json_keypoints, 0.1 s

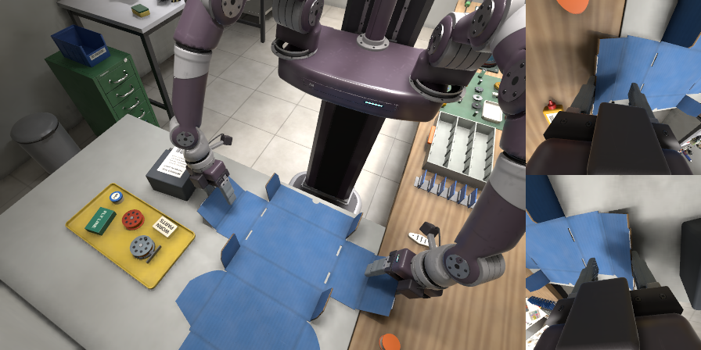R 457 -212 56, 2 31 -95, -4 -95 -31, 61. L 476 240 55, -2 -31 -95, -4 -95 31, 61. Base. Camera 773 83 710, -53 -28 -80, -46 89 0
{"right": {"points": [454.7, -248.9, 169.7, 458.3, -173.2, 68.2, 454.9, -249.9, 43.1]}, "left": {"points": [478.3, 277.0, 169.2, 474.9, 201.7, 67.6, 478.1, 278.2, 42.7]}, "base": [0.0, 0.0, 0.000]}

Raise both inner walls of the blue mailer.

{"right": {"points": [456.2, -226.9, 178.8, 458.7, -159.0, 72.9, 455.4, -232.2, 53.0]}, "left": {"points": [478.3, 255.5, 179.3, 474.8, 188.0, 73.2, 477.8, 261.0, 53.5]}, "base": [0.0, -0.1, 0.000]}
